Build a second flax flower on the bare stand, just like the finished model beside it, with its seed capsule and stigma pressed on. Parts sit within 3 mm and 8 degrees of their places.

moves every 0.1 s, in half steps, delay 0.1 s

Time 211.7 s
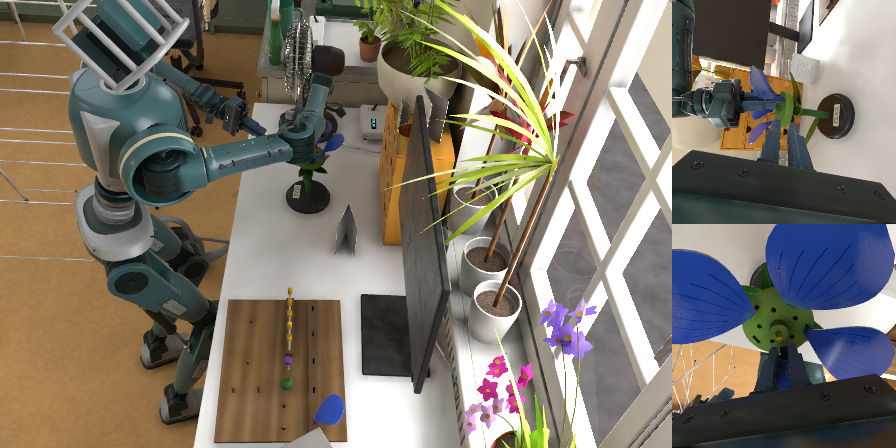C546 R493796611479597487552500415013e493736545 L466794626585524452479597512011e355763686

R500504503
R498506501
R500506500
R500506500
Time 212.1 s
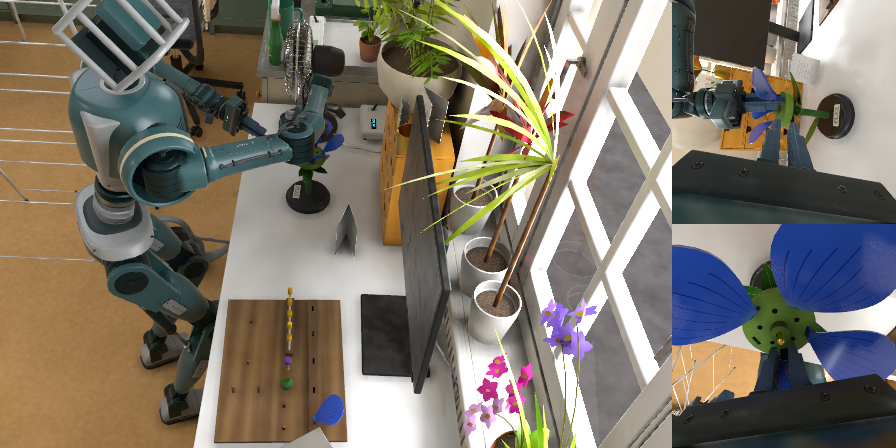C546 R493797611479597487552500415013e492736545 L466794626585524452479597512011e355763686

R500506500
R500508500
R500508500
R502508499
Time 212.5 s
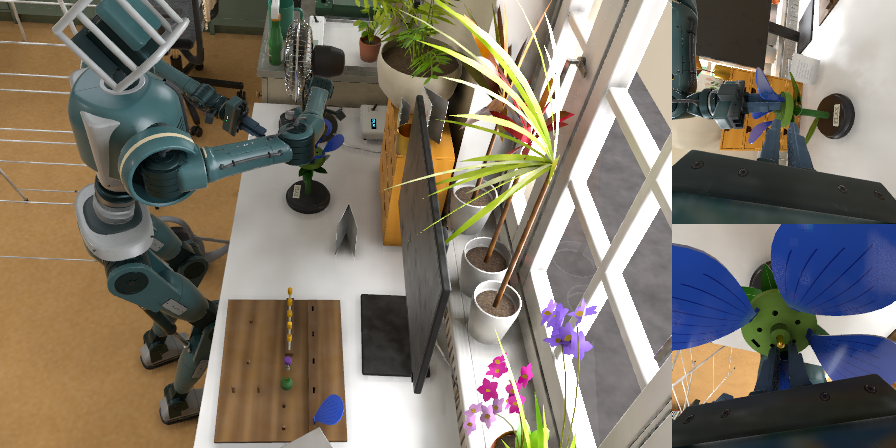C546 R493799611479597487552500415013e492737545 L466794626585524452479597512011e355763686

R502510499
R500510500
R500500500
hold
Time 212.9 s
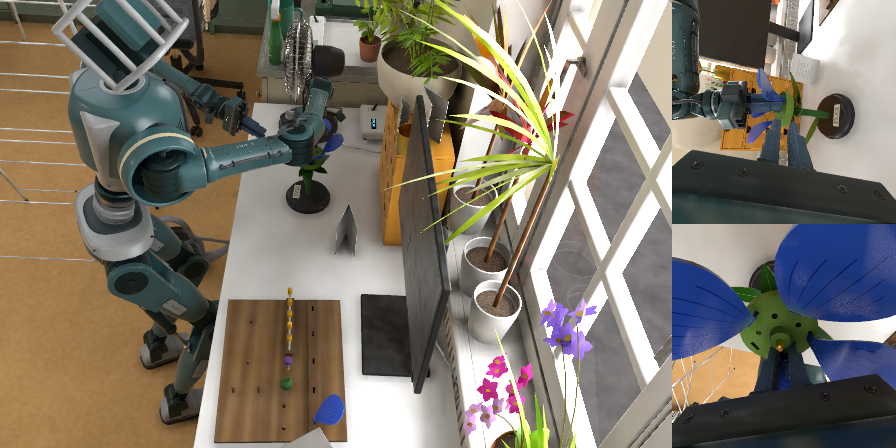C546 R493800611479597487552500415013e492738545 L466794626585524452479597512011e355763686

hold
hold
hold
hold
R500500500500500500514
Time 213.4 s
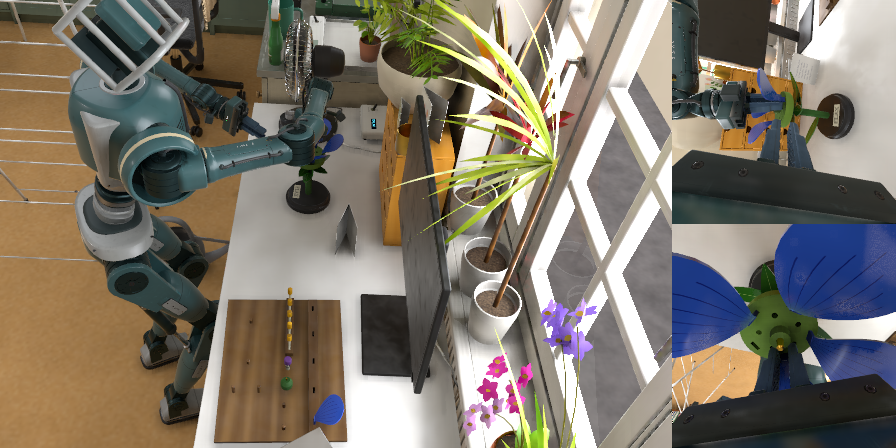C546 R493800611479597487552500415013e492738545 L466794626585524452479597512011e355763686

R501500502500500500511
hold
hold
hold
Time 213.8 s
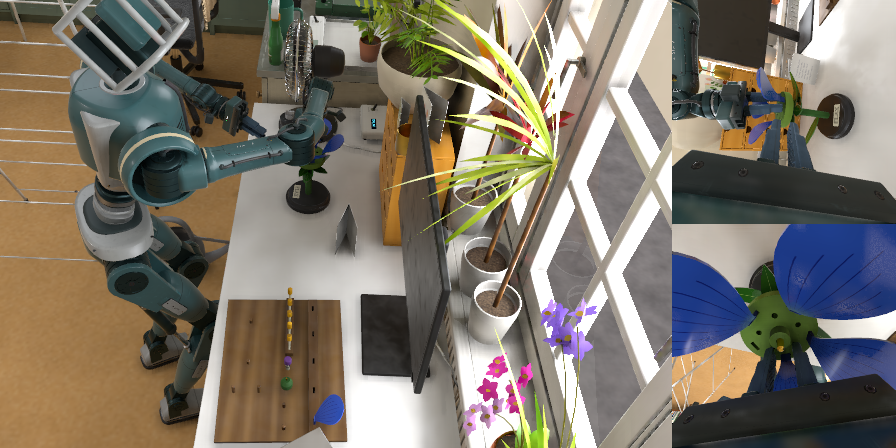C546 R493800611479597487552500415024e492738545 L466794626585524452479597512011e355763686

hold
R500496500
R501488502
R504476502
R508466504
R511452504
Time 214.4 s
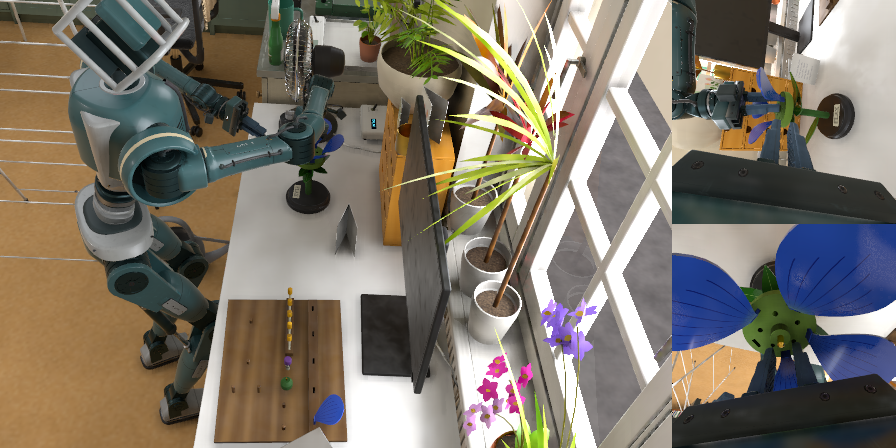C546 R493798611479597487552500415024e492736545 L466794626585524452479597512011e355763686

R511440504
R510424503
R506418495500504500500
R502438473500516500500
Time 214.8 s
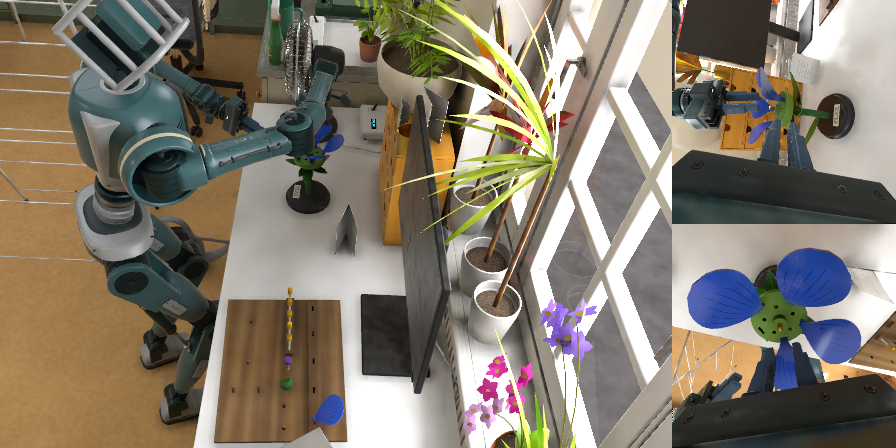C546 R496784612479597487552500415024e492730546 L466794626585524452479597512011e355763686

R502464449500528500500
R499486436500534497500
R497498432500534497500
R496504431502536499500
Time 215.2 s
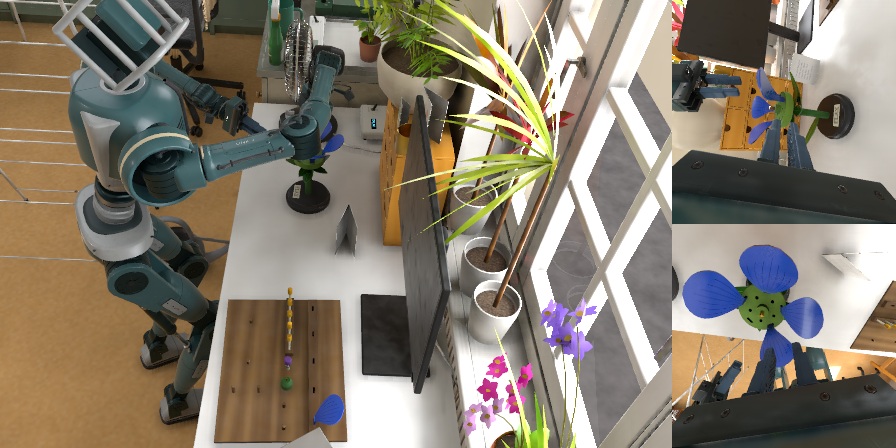C546 R496775603478597491536500407024e496725534 L466794626584524452479597512011e355763686

R497504430500536500500
R499502428499536498500
R501500432500536497500
R503500430500536497500
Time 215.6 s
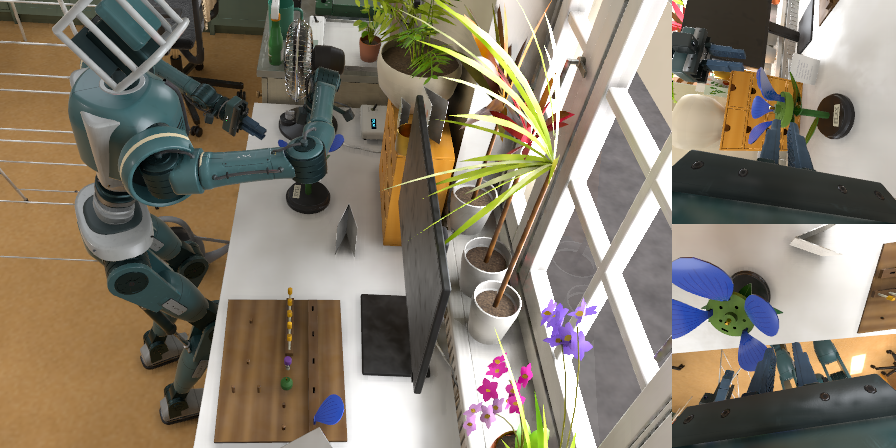C546 R495775590478597497513500401024e499725514 L466794626584524452479597512011e355763686

R504502432499534498500
R503508430500534500500
R502512429500536500500
R503514430497536500500
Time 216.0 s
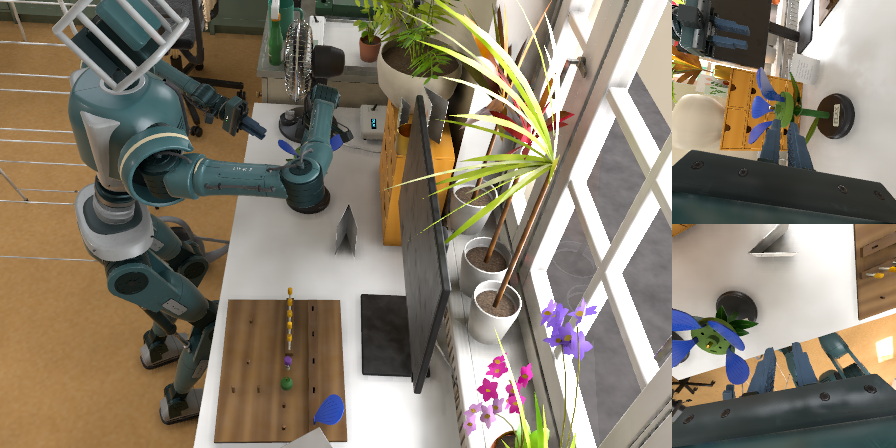C546 R496776573480598504482501402024e497725496 L466794626584524452479597512011e355763686

R503516433497536500500
R503518430500536500500
R503518428500534500500e463506423
R502518429500534500500
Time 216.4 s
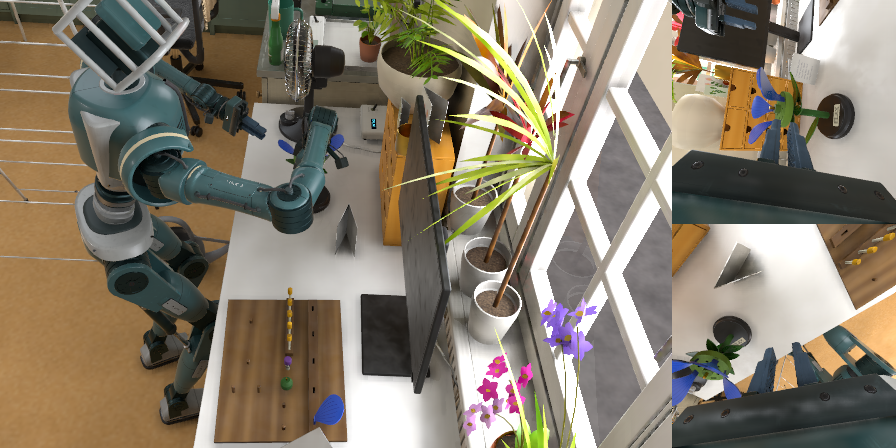C546 R497779558483598509456500410024e491728478 L466794626584524452479597512011e355763686

R501516432500536500500
R503518430497536500500
R505518429497536500500
R505518429500534500500
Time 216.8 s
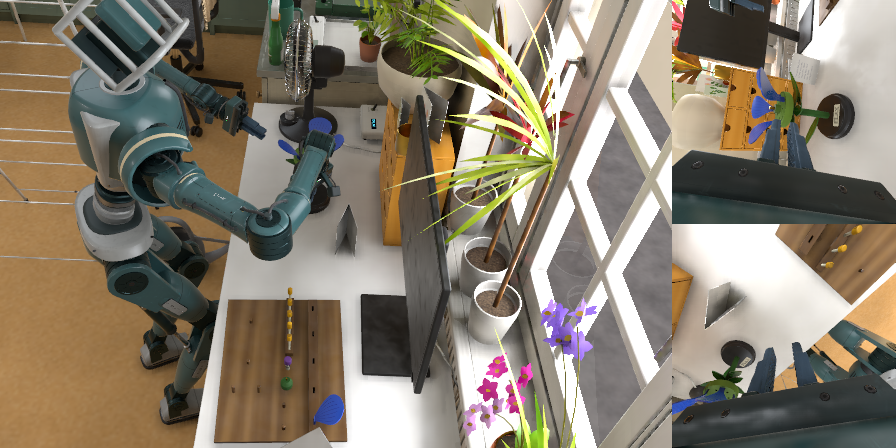C546 R497783542486598513433500426024e481730463 L466794626585524452479597512011e355763686

R502518429500534500500
R502518429497536500500
R505516429497536500500
R505518429500536500500
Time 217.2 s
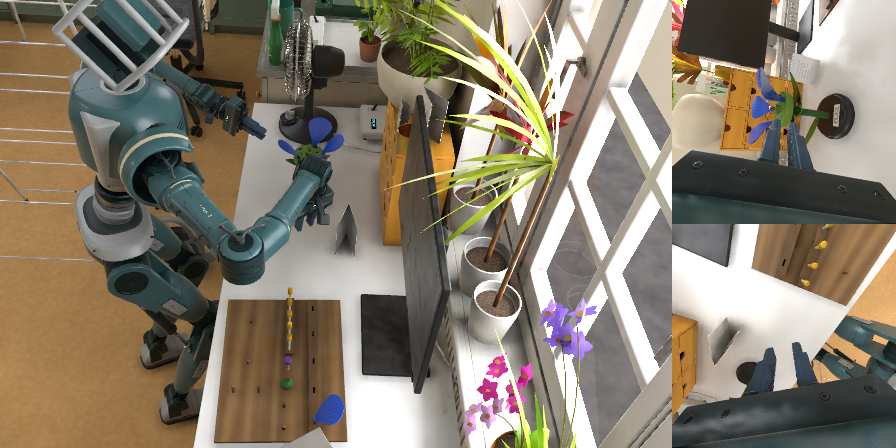C546 R498787527490598516416500446024e468733450 L466794626584524452479597512011e355763686

R503518430500536500500
R503516428497536500500
R505512426497534500500
R505514426500534500500
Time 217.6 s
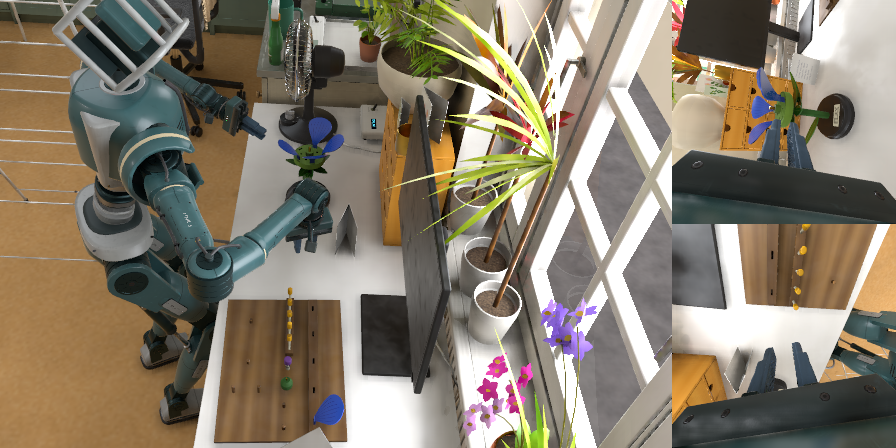C546 R499791511495598517404500471024e454736442 L466794626585524452479597512011e355763686

R505518426500536500500e440512480
R505518426498536501500
R506516428498536501500
R506518428497536500500
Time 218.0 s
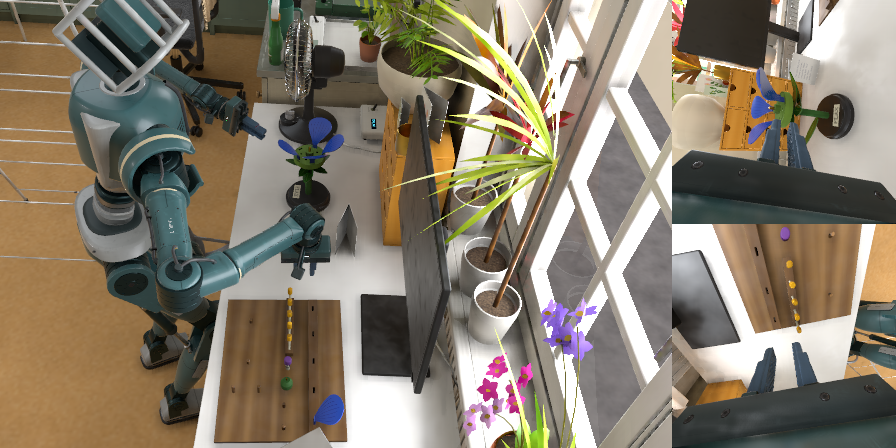C546 R500794497499598518400500495024e441738437 L466794626584524452479597512011e355763686

R506518431499536498500e457508492
R503516433500536500500
R501516432498536501500
R503518433498536501500
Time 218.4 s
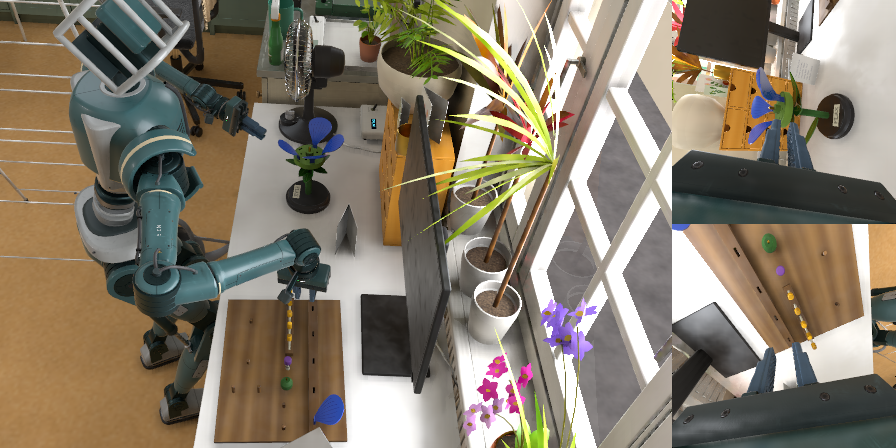C546 R502798479504598517403500526024e431739435 L466794626584524452479597512011e355764686

R502522436500536500500e472506499
R503522440500534500500
R506520441499536498500
R504518442499536498500
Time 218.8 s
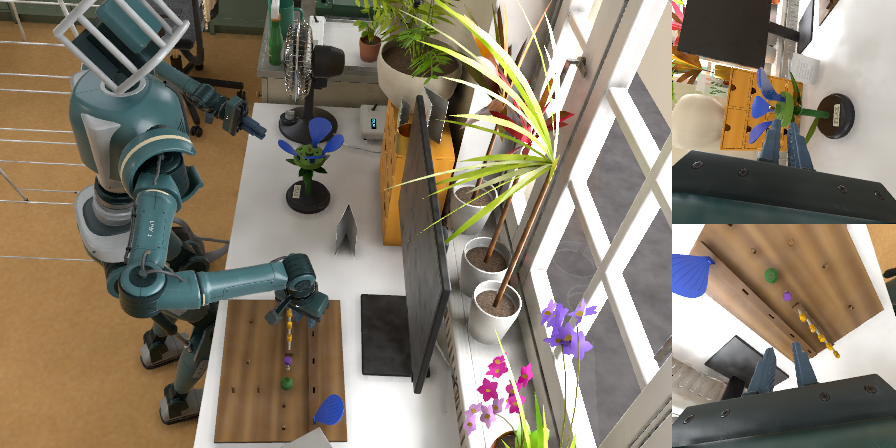C546 R502803465508598515414499551024e425739435 L466794626585524452479597512011e355763686

R500518440500536500500e483506500
R502518439500536500500
R503518438500536500500
R503518438498536501500e493506500
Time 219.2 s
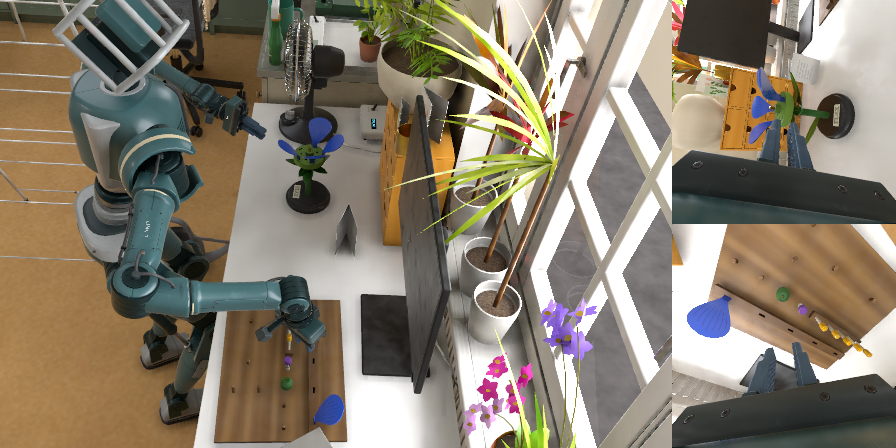C546 R503807451512598512431500572024e422740435 L466794626585524452479597512011e355763686

R502514439498534501500
R502516439500534500500
R501520437500536500500
R503520438500536500500
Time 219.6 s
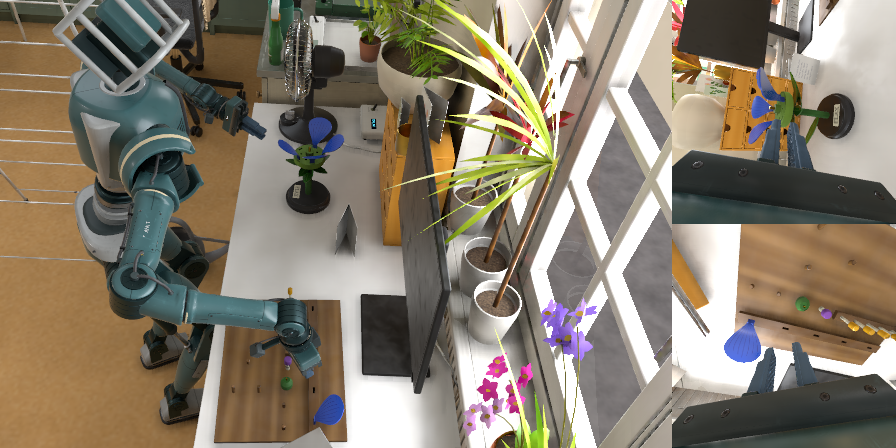C546 R503810437514599509453499588024e421740435 L466794626585524452479597512011e355763686

R505522444500536500500e508508501
R508528457499534498500
R507536470499532498500
R507544482498528501500
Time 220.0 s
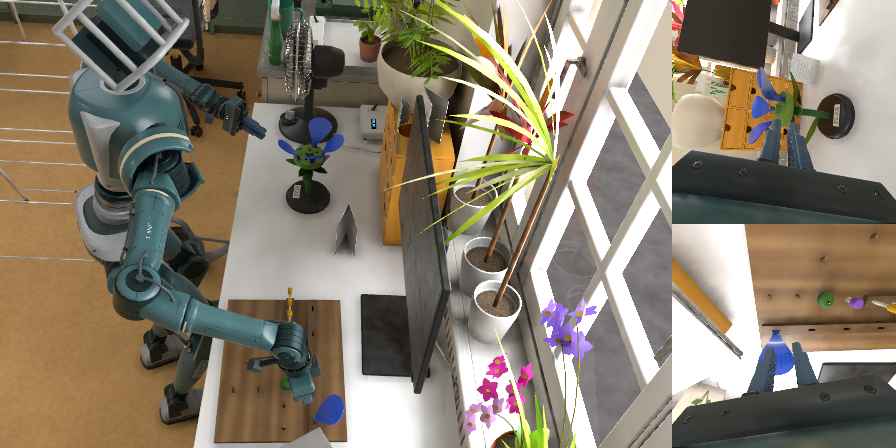C546 R504816425516599505478499598024e423742435 L466794626585524452479597512011e355763686

R508550494498522501500
R507548500500514500500e520510503
R506538501500508500500
R506526501
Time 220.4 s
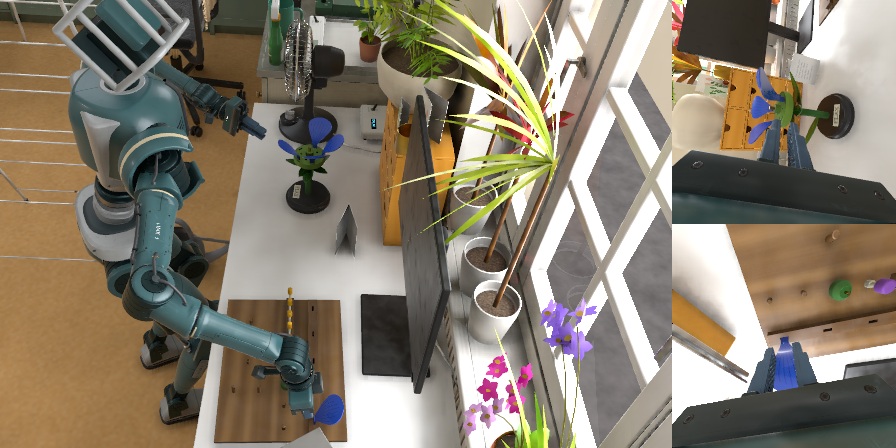C546 R506825423516599501494500600024e428743436 L466794626585524452479597512011e355763686

R504516502
R501508502
hold
hold
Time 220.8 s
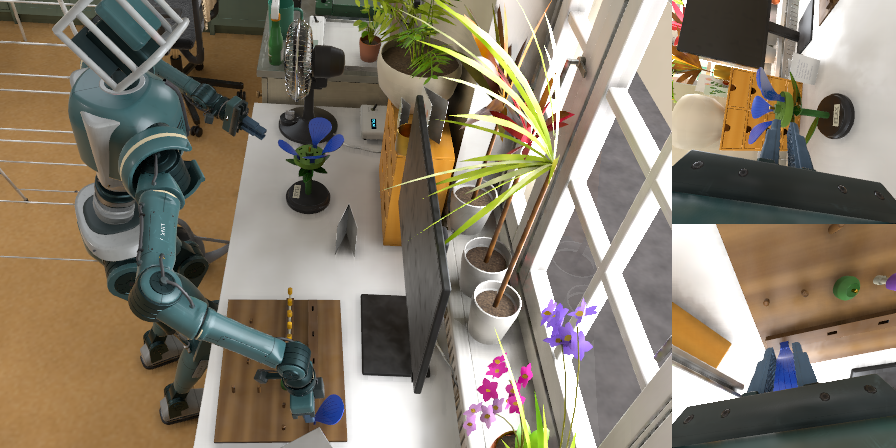C546 R507830423516599501497500600024e431743436 L466794626585524452479597512011e355763686

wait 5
R500502500
R500506500
R503510500
R503514500
R503518500
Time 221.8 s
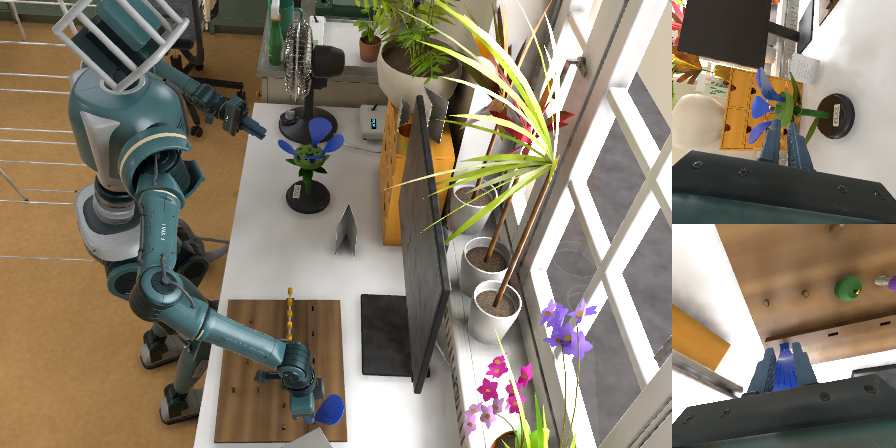C546 R507832423516599501497500600024e431743436 L466794626585524452479597512011e355763686

R503522500
R503520500
R502516499
R500510500
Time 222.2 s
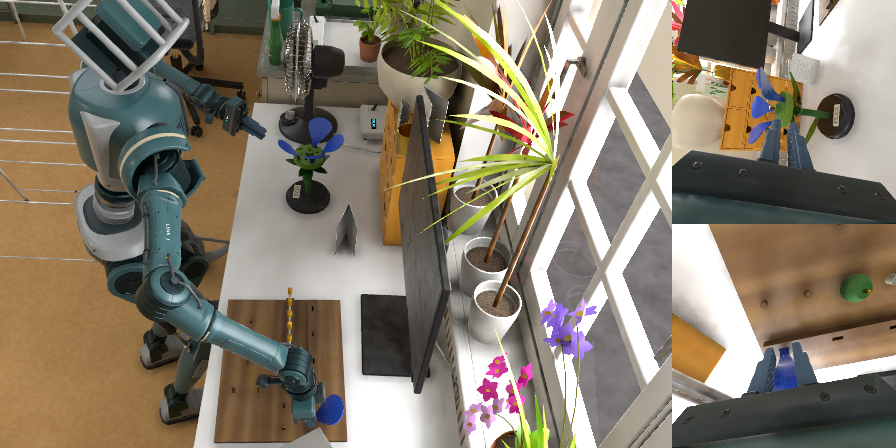C546 R507836423516599501496500600024e434744436 L466794626585524452479597512011e355763686

R500506500
Re496508501
hold
hold
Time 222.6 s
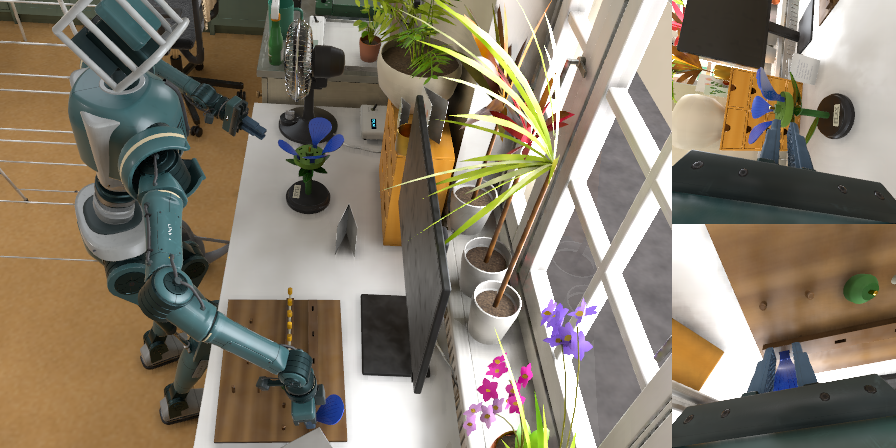C546 R507837423516599501496500600024e435745437 L466794626585524452479597512011e355763686

hold
hold
R500500500500500500493
hold
hold
